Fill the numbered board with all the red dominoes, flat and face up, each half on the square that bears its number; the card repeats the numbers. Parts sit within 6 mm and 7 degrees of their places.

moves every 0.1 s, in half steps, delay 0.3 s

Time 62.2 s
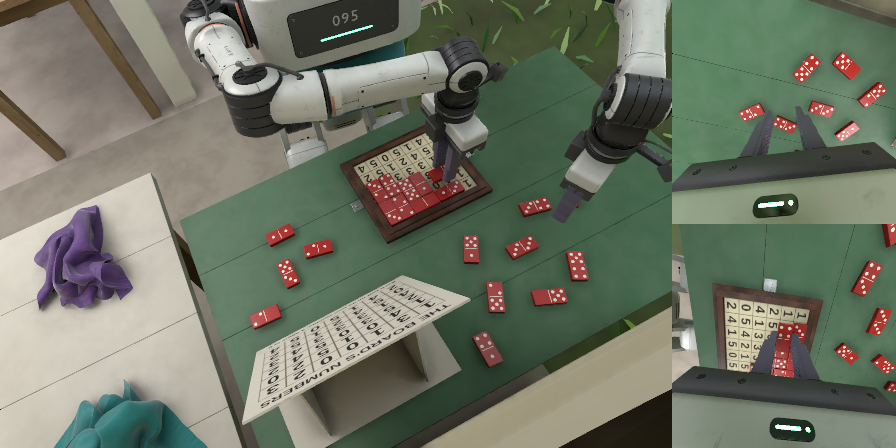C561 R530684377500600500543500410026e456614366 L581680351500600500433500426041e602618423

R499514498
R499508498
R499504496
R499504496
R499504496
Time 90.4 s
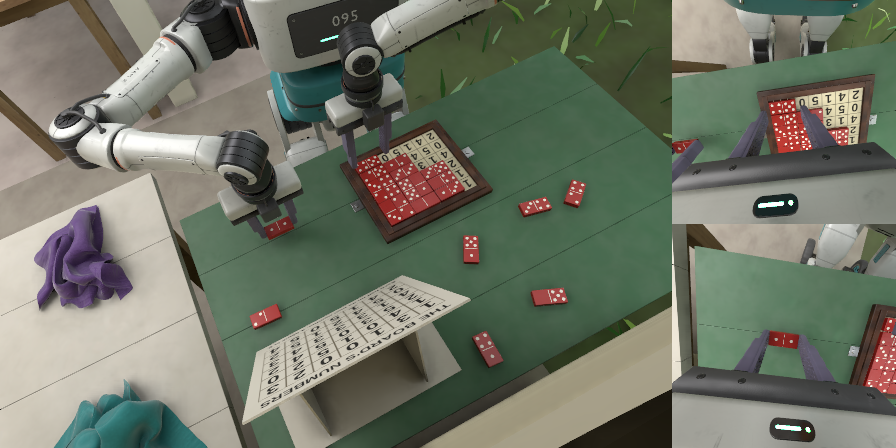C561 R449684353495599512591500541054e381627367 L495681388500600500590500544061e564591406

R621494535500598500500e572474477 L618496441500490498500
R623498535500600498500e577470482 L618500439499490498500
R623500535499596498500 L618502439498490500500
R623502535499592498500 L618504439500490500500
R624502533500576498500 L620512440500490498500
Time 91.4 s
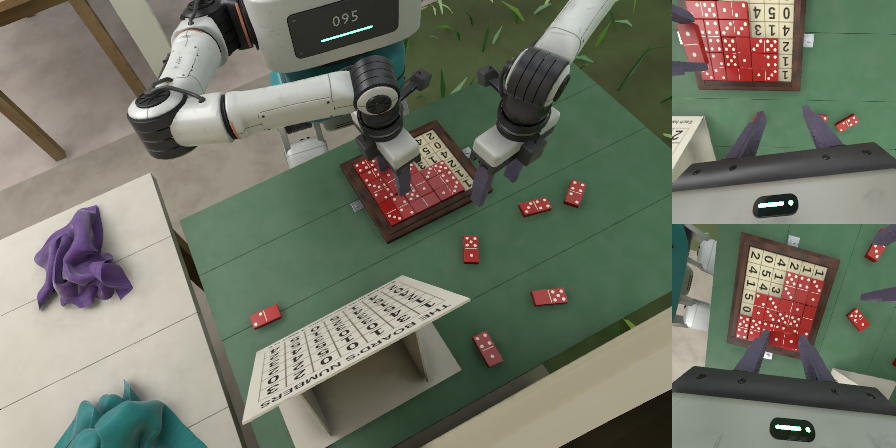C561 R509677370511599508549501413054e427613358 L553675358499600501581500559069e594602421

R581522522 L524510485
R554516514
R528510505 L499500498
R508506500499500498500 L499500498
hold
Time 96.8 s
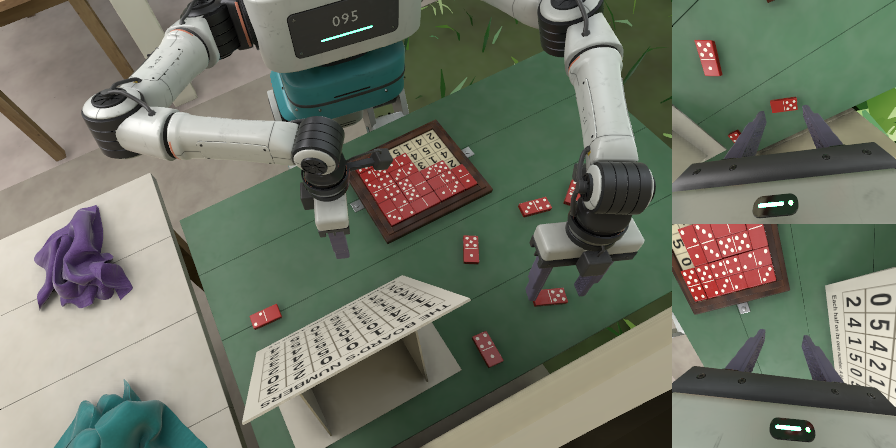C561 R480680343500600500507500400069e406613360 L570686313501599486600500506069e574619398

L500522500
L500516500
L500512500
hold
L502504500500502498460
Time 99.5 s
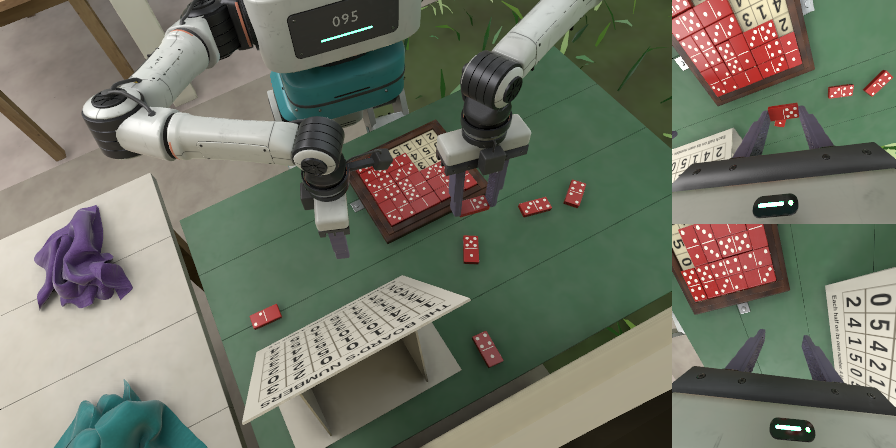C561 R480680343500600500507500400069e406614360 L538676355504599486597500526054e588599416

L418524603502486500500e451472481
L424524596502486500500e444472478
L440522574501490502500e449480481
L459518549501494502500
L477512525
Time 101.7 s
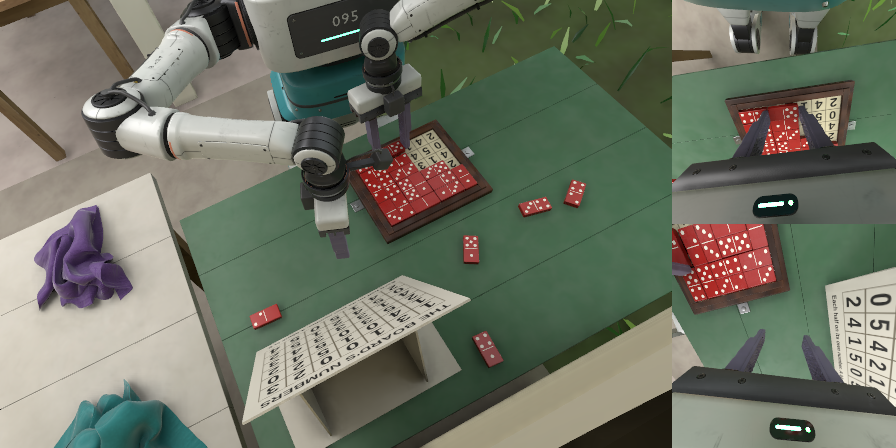C561 R480680343500600500507500400069e406613360 L506689395507599488590500544054e568588410

L500500500
hold
hold
hold
R500500500
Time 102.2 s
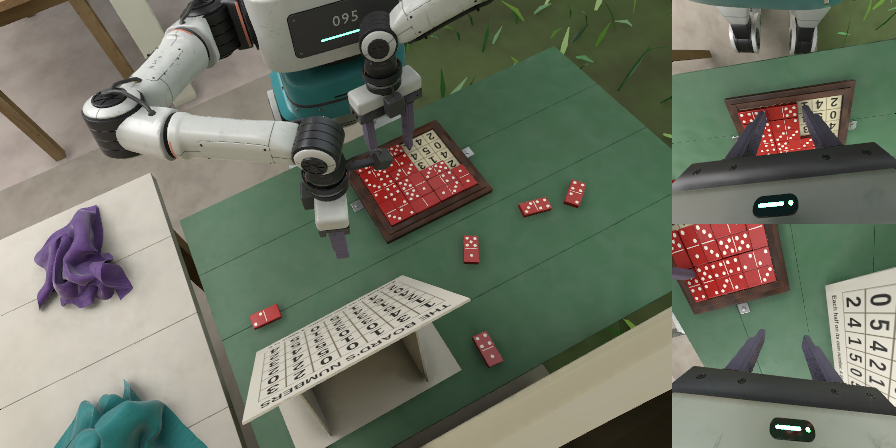C561 R480680343500600500507500400069e406613360 L506689394506599487590500544068e568589409

L500492500
L502482500
L507470498500496502500
L517464490502490500480
L543462476502476500500
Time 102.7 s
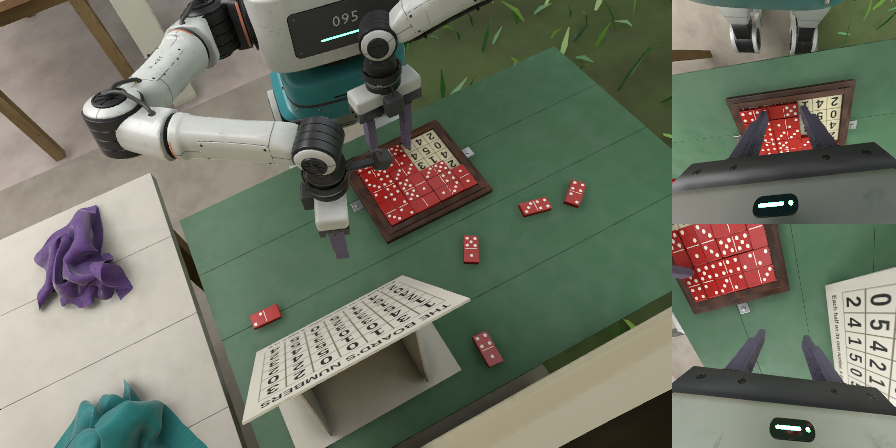C561 R480681342500600500507500400069e406613360 L506688394506599488590500544061e568588410

L571466462503460503500
L599478453505444503500
L615492444505434503500
L620500440505430505500
L621504438503430505500e548522537
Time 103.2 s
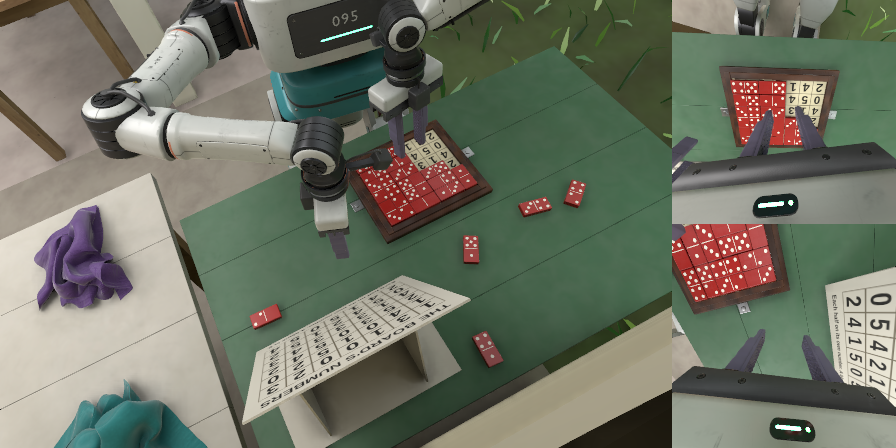C561 R480680343500600500507500400069e406613360 L518679388507599491577501564041e578587417

L623510438501430504500
L621518438501430504500
L618524439501434504500
L609524443499438504500
L583520459500452502500e519536499
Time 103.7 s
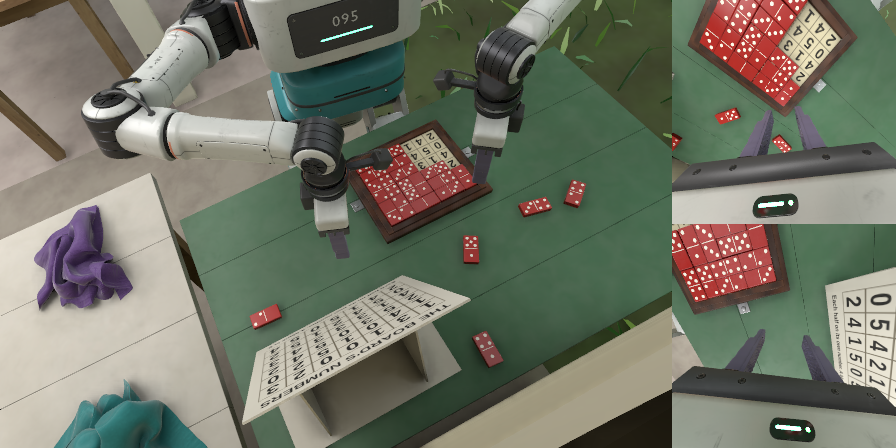C561 R480681343500600500507500400069e406613360 L550680371503600499522500598041e594595428

L552516472498470500500
L527512484498486500500
hold
L500502498
L499502498499500498500
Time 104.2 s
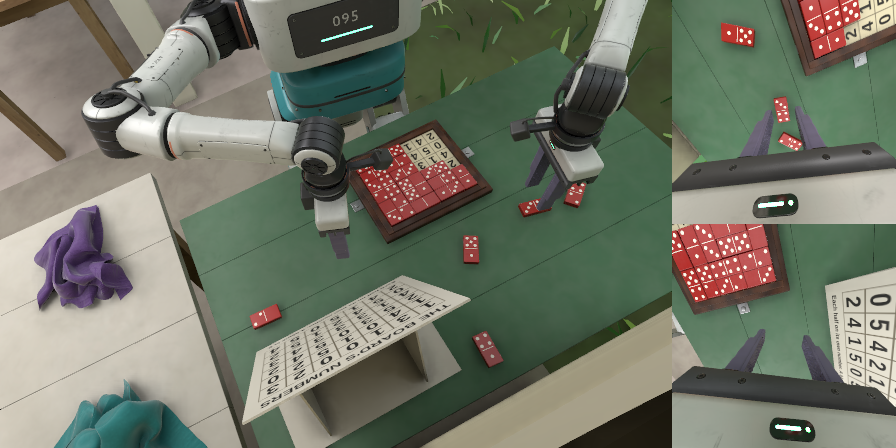C561 R480680342500600500507500400069e406613360 L572685360500600501478499598041e600604428

hold
L500500500
hold
hold
L500506500
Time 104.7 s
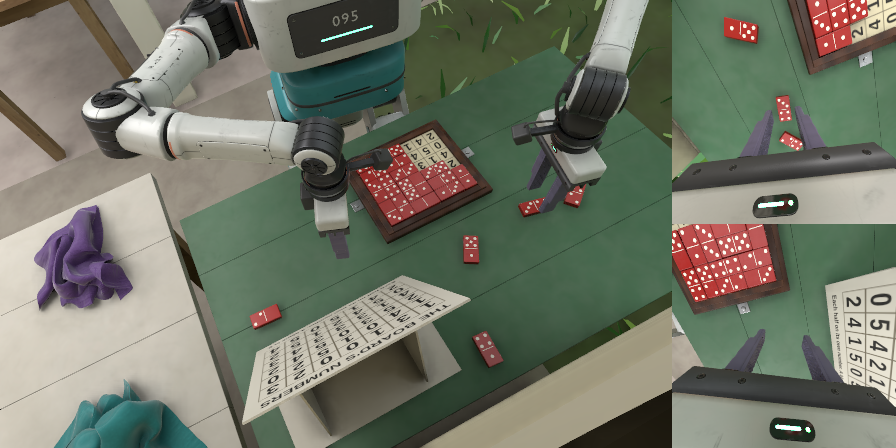C561 R480681342500600500507500400069e406613360 L573685359500600500477500597041e600604428

L500512500
L502520500
L502524500
L500524500
L500522500
L500518500
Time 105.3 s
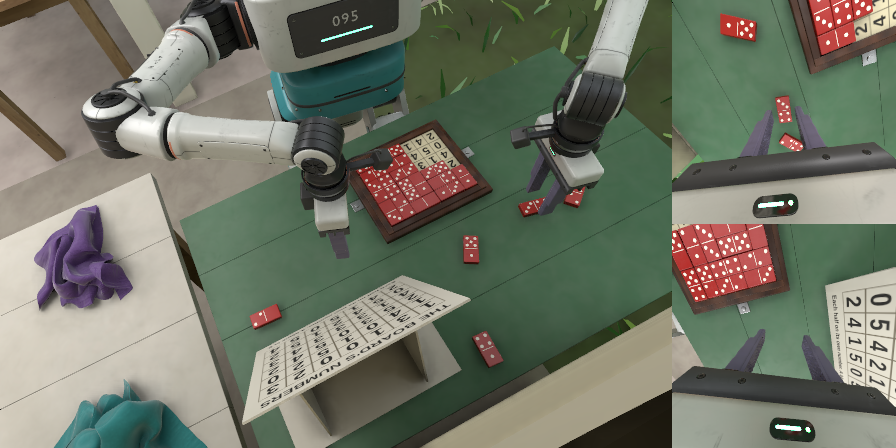C561 R480681343500600500507500400069e406613360 L573689360500600500477500597041e600605428

L500512500
L500506500
L500502500500500500460
hold
hold
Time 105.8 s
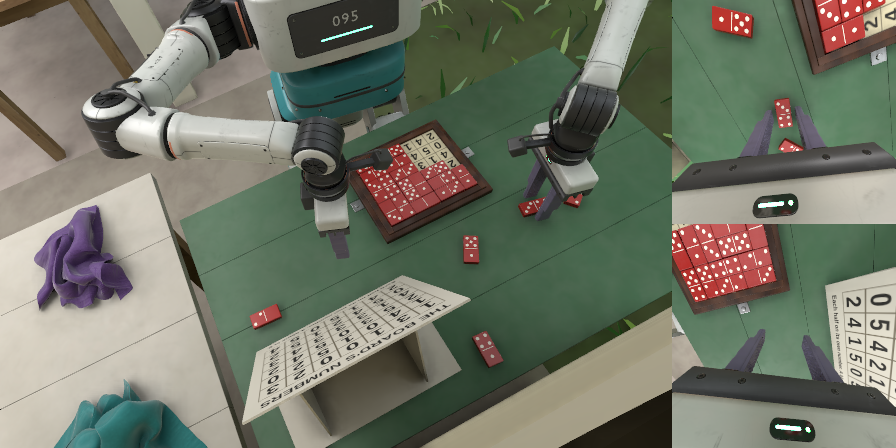C561 R480681342500600500507500400069e406613360 L573693360500600500477500597041e601607427

hold
L500498500
L500488500
L500474500
L498458500500504500500
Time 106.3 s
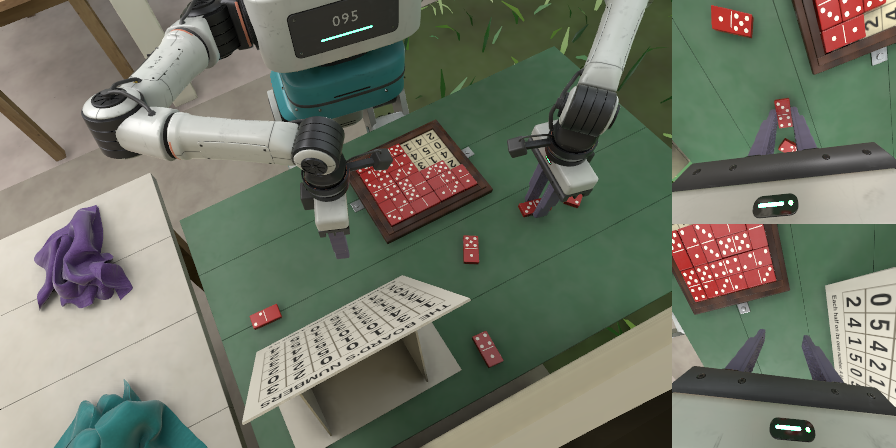C561 R480681342500600500507500400069e406613360 L573694360500600500477500597026e601607427

L493448502500514500500
L485446509500536500500
L476452515502558500500
L468468519502578500500
L461486523500592500500
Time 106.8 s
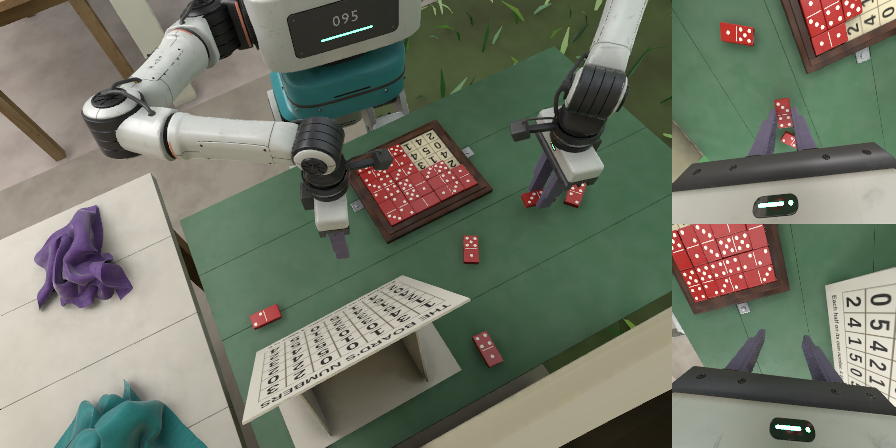C561 R480681342500600500507500400069e406613360 L572684360500600500486501599026e600604428

L459496525500596500500e501500502
L459498523502598500500
L459500523502598500500
L459502523500598502500
L459500523500598502500e500504498
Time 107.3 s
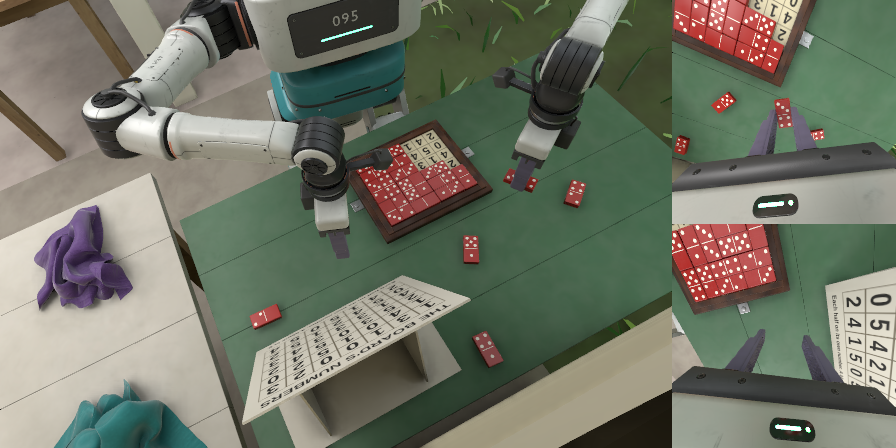C561 R480680343500600500507500400069e406613360 L563678366501600500561500579026e601603430

L461500525500596500500e497500495
L459500523500596500500e498504493
L459500523502598500500e497506489
L461500523502598500500e497506489
L459500525502598500500e497506489
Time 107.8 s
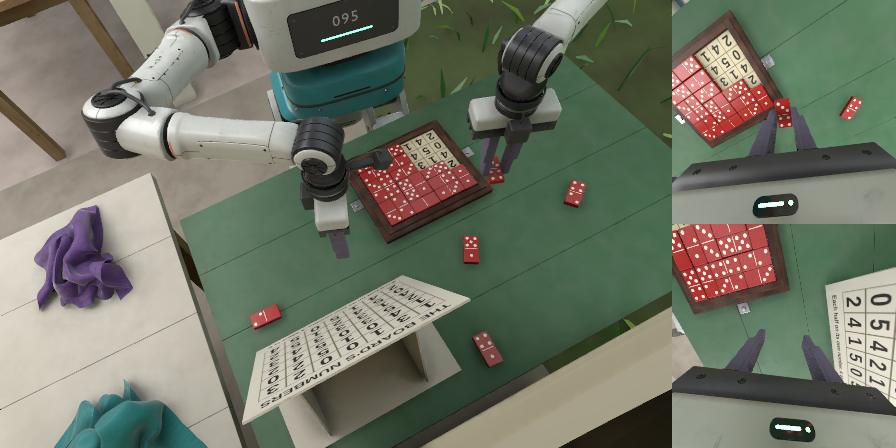C561 R480680342500600500507500400069e406613360 L551678372501600500600499498026e601604429

L459500525501598502500e493506486
L459500523500596502500
L459500523500596500500
L461500523500598500500
L461500523502598500500e488506481
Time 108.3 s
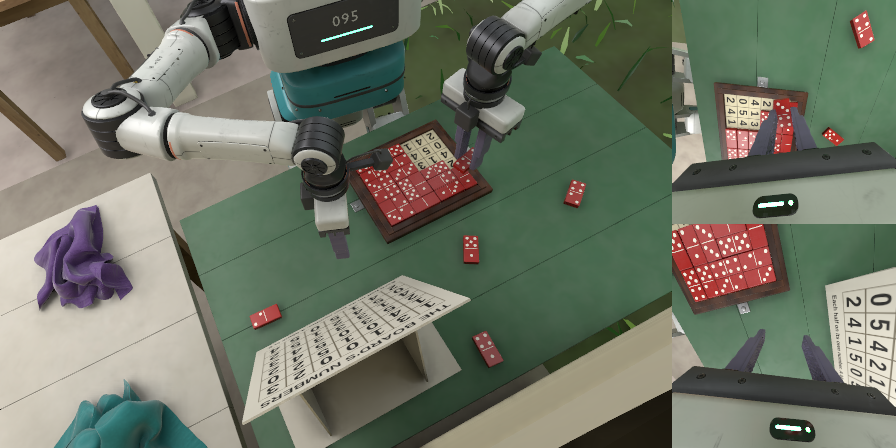C561 R480680342500600500507500400069e406613360 L540678379500600500558500418026e599606426

L459504523502598500500e487506478
L459510523502596500500e485508476
L461516523500596502500e487512478
L461520523500592502500
L464520520500584500500
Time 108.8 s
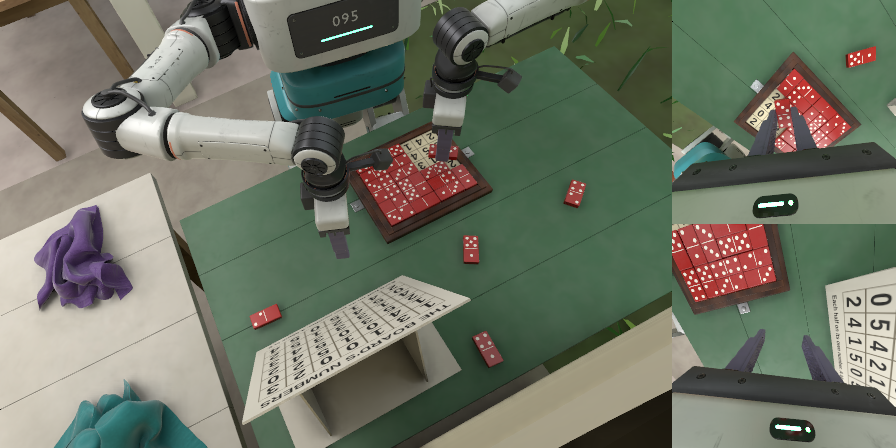C561 R480681343500600500507500400069e406613360 L529678385500600500469500405026e596608420

L473516516500564500500
L483512510500542500500
L492510506502522500500
hold
hold
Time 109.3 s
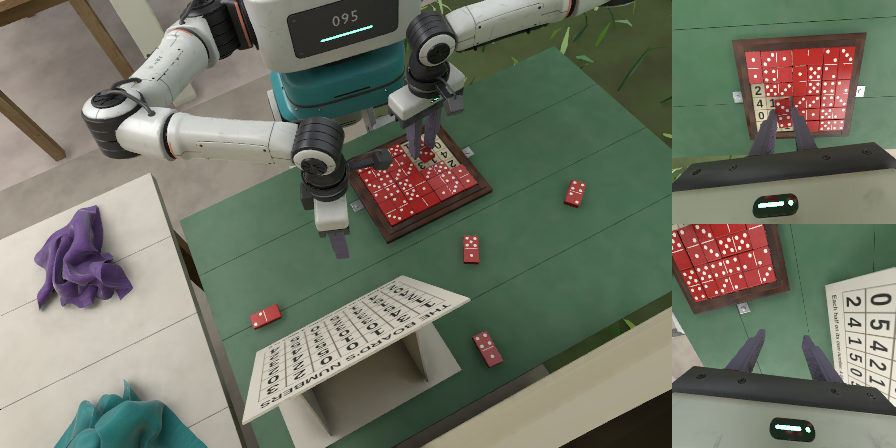C561 R480681342500600500507500400069e406613360 L520683391500600500413500451026e592612414

hold
hold
L500500500498500500500
hold
hold
hold
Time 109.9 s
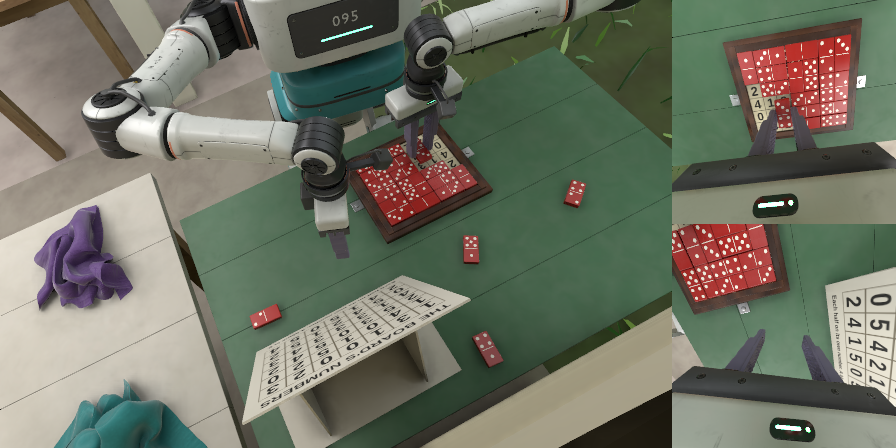C561 R480681342500600500507500400069e406613360 L520684391500600501410500456026e592613413

L500508498
L500516498
L500518500
L498518501
L498514500
L499508496
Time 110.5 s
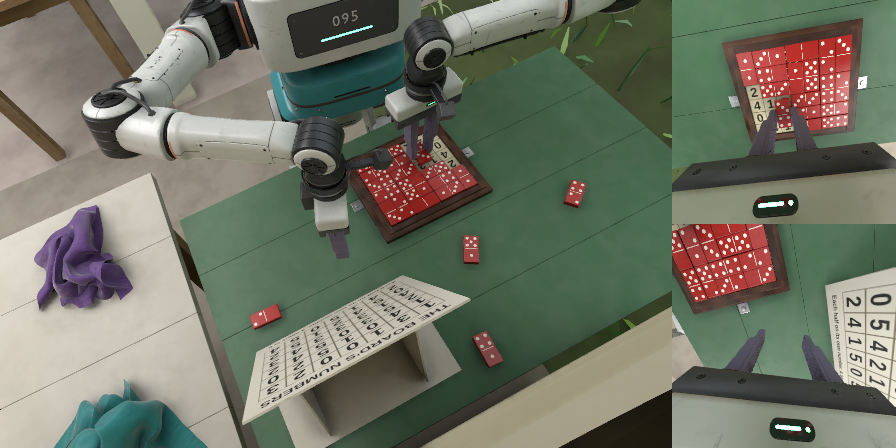C561 R480681342500600500507500400069e406613360 L520686391500600500410500456026e592614412

L499504496
L499504496
hold
L499502498500500500515
L500502500500500500507
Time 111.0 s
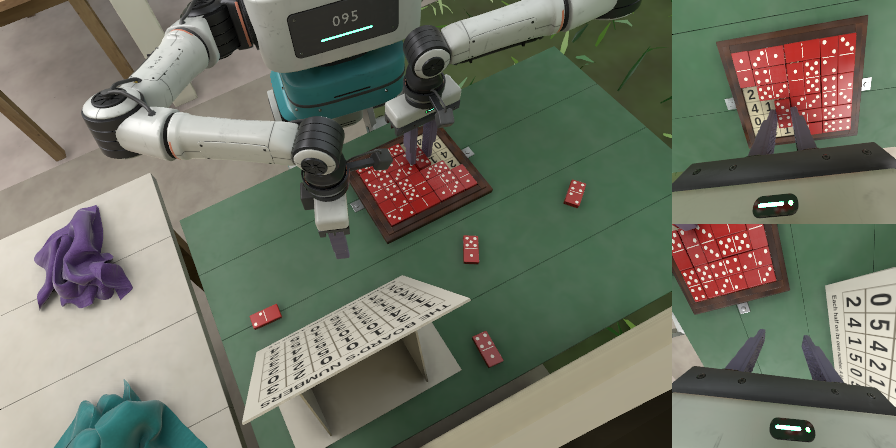C561 R480681342500600500507500400069e406613360 L520689390500600500410500456026e591616411

hold
L500500500
hold
hold
L500498500
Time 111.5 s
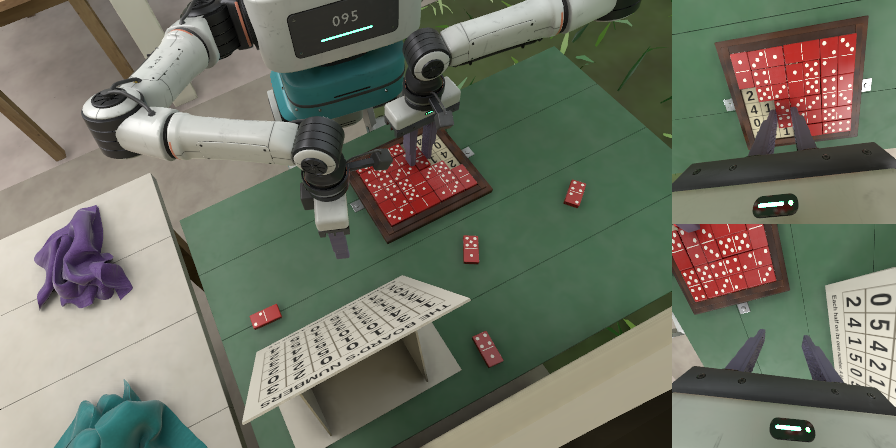C561 R480681342500600500507500400069e406613360 L519689390500600500410500456026e591616411

R508498500 L500492500
R523498500500502500500 L502482500
R554496497499506496500 L507470498500498500500e503478511
R586496495500508494500 L518462494500496500536
R611496493500508494500 L547460485500488500500
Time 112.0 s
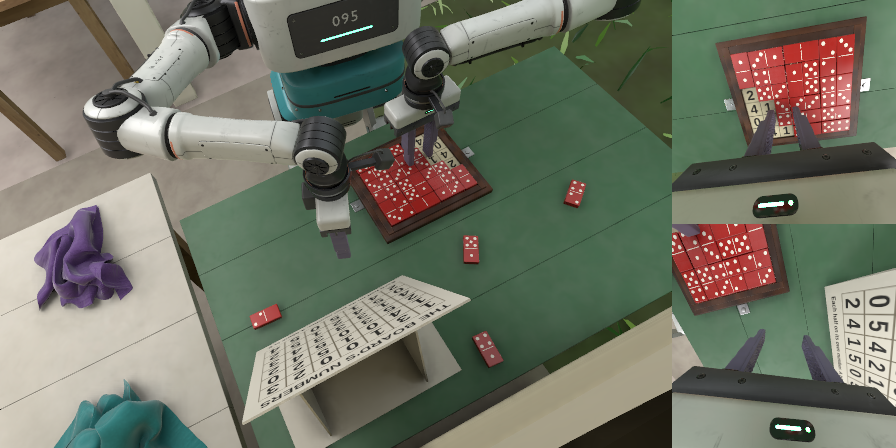C561 R481680342500600500507500400069e407613359 L519688390500600500410500456033e591616411

R628498493500510492500 L581466475500480500500
R634506492501512490500 L608478465500474500500
R632514492499512489500 L624490459500470500500
R628520491496512491500 L632498459500468500500e543518567
R619520493496510491500 L634504459500466498500e531512555
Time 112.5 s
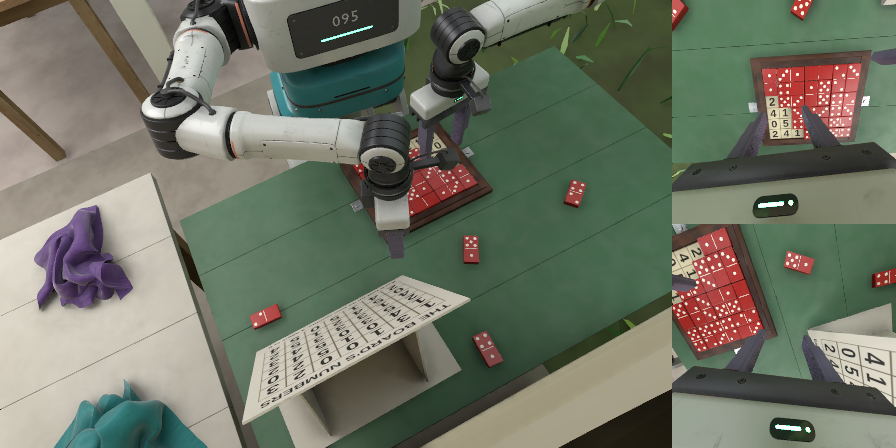C561 R508679341506600501499501400069e428614358 L533679386500600500416500447069e597612419

R590518494498508491500 L633510457500466498500
R559514494 L631518457500468498500
R528508495 L628524458499468498500
R511504499 L617526461499470498500
R500502498499502498500 L588522471499478498500
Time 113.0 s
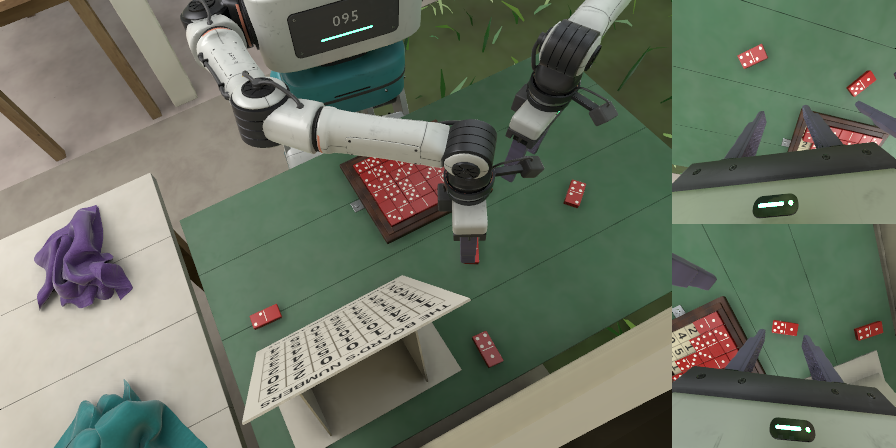C561 R538684339513599499489501401069e457620365 L568679374499600501436500423069e609617436

L559518480499486498500
L530510489
hold
L500502498
hold
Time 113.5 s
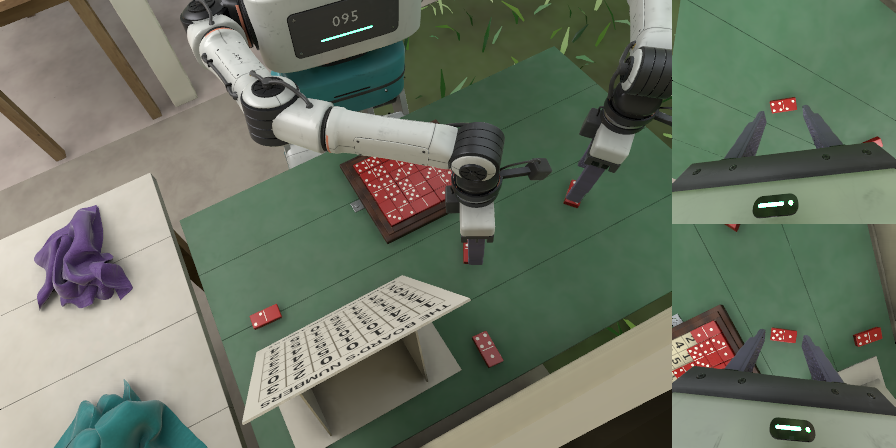C561 R540685339514599499489500401069e461621366 L593685366499600500453500412069e611622439

hold
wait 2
R502506500
R502514500
R500520500500498500500
R500524500
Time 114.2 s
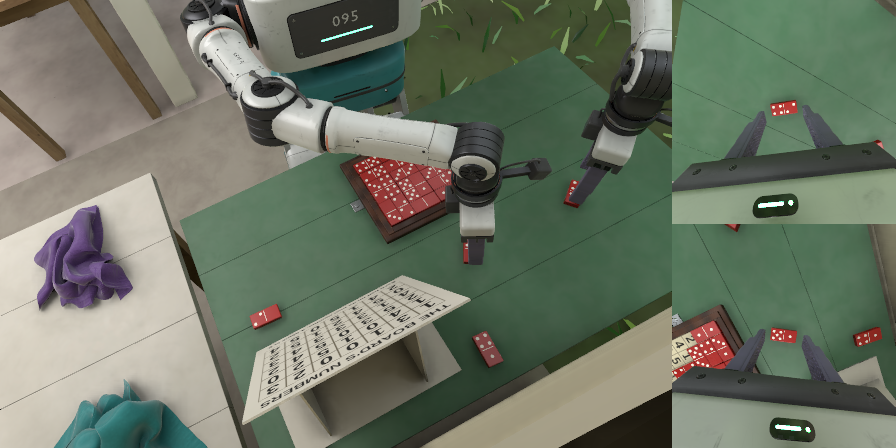C561 R540685339514599498489500401069e461621366 L593685366500600500453500412069e611622439

R500524500
R502522500
R500516498
R500512500
R500506500
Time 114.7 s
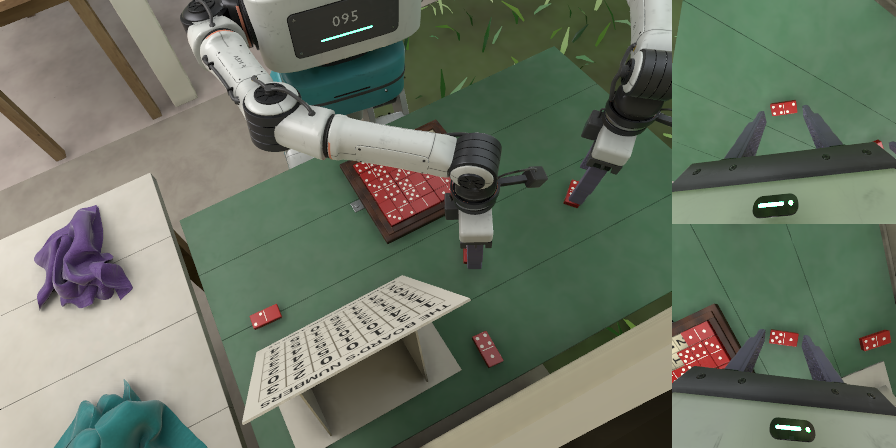C561 R541691339514599499490500401069e461624366 L593685366500600500453500412069e611622439

R500502500500500500460
R500500500500500500460
R500500500500500500460
hold
R500500500500500500460
R500500500500500500490
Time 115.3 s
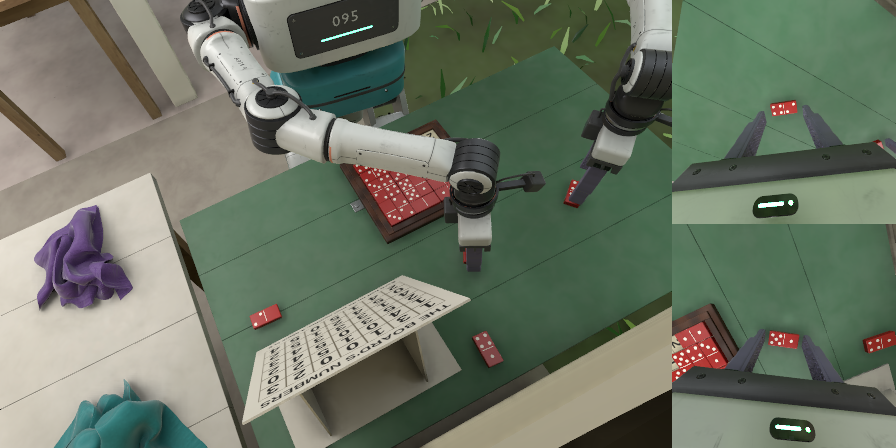C561 R541693339514599499490500401069e461625366 L593685366500600500453500412069e611622439

R500498500500500500490
R500488500500500500490
R500474500
R499458506500498500500
R496448517500494500500
R489446545500488500500
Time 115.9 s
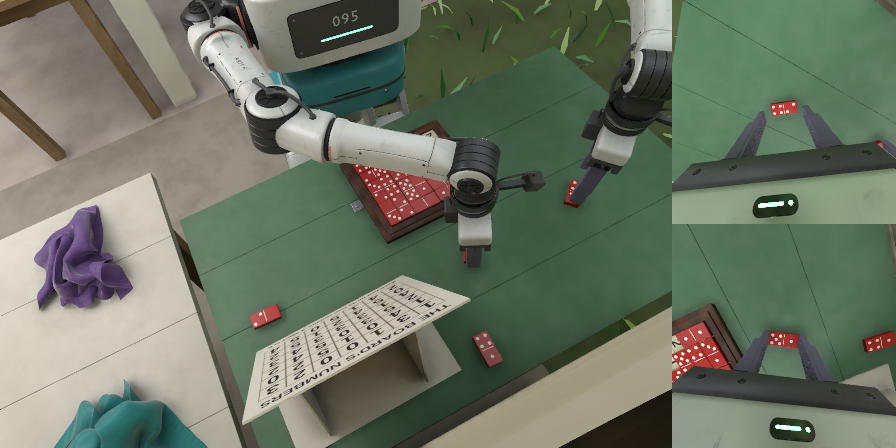C561 R541692338514599499490500401054e461625366 L593685366500600500453500412069e611622439

R481454576500480502500
R475470601501472502500e457464489
R470488618502466500500
R466504626502464500500
R466516628502464500500
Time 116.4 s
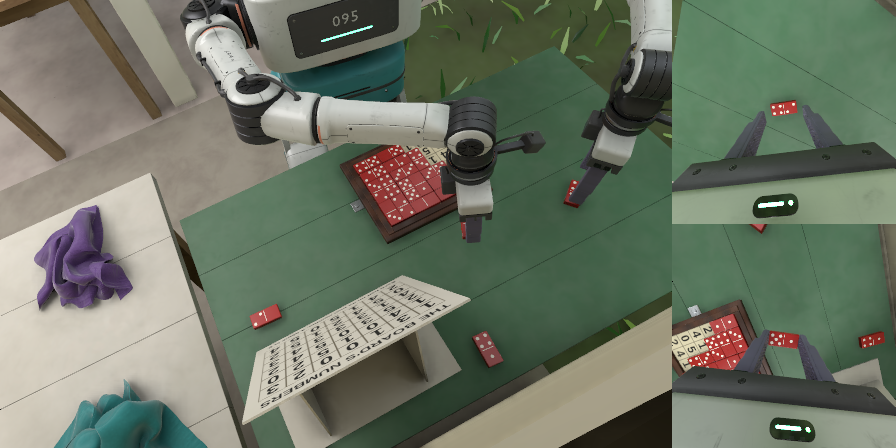C561 R538680348514599499499499400054e455617364 L593685366500600500453500412069e611622439

R469520622504464501500
R472520612503468503500
R479518585501476502500
R486514556502484500500
R493508529502492500500
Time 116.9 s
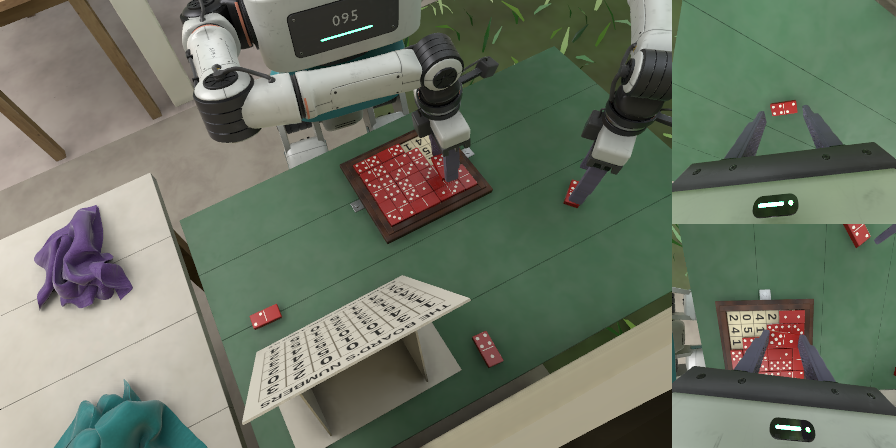C561 R530681381514599503531499405054e447612362 L593685366500600500453500412069e611622439

R499504510502496500500
hold
R500500500
hold
hold
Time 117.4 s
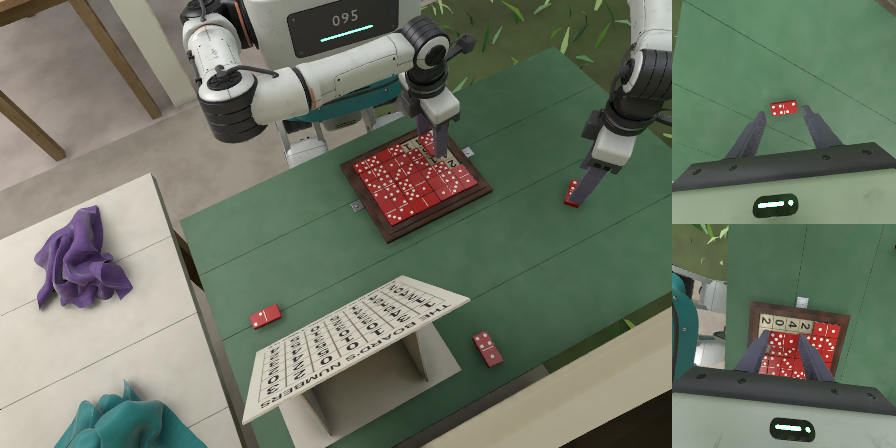C561 R527684394512599506544500410054e449613362 L593685366500600500453500412069e611622439

hold
R500508500 L500506500500498500500
R500516500 L500514500
R500520500 L500520500
R500518500 L500524500
R499514498 L500524500
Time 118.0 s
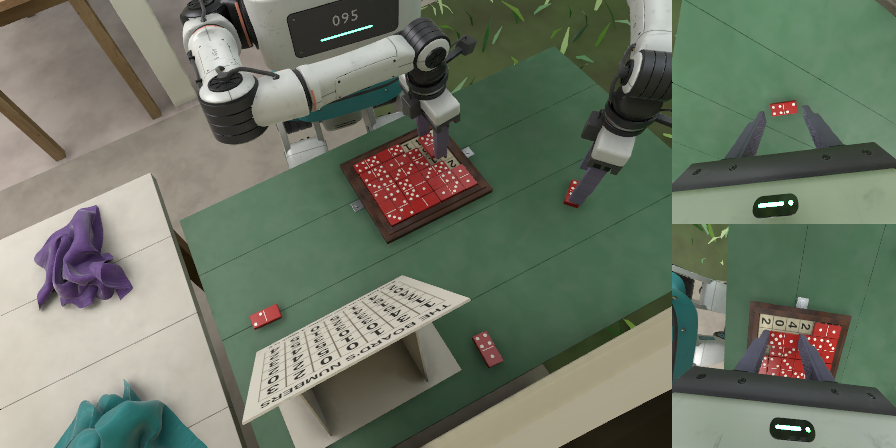C561 R527685394512599506544500410054e449613362 L593686366500600500454500411069e611622439

R499510496 L500522500
R499506496 L500516500
R499502496 L500512500
R499502498
R499502498500500500514 L500502500500500500460
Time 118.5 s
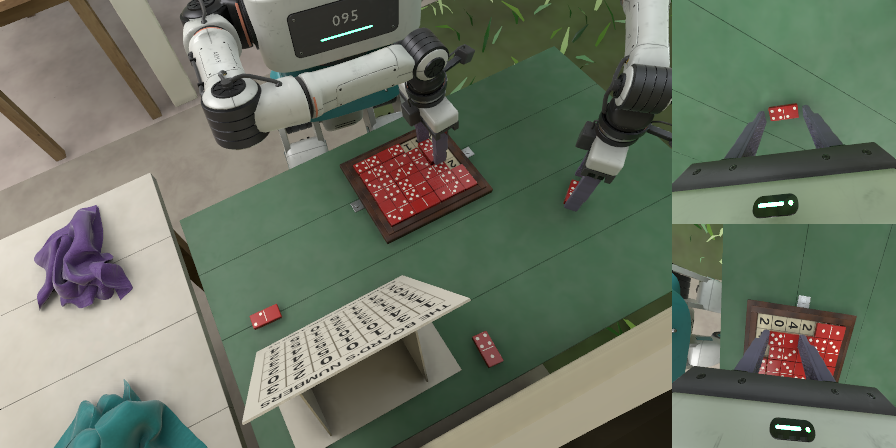C561 R527689394512599506544500410054e449616362 L593692366500600500454500411069e611624439

R500502500500500500507 L500502500500500500460
L500500500500500500460
hold
L500500500500500500460
L500500500500500500490
